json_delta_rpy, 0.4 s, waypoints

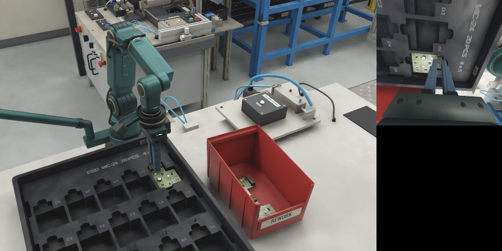R 236 -4 53, 0 1 -100, -100 0 0, 10. Camera 893 -258 712, -70 37 -61, 47 88 0

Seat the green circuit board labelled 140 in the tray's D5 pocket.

{"arm": {"grip": 0.30}}
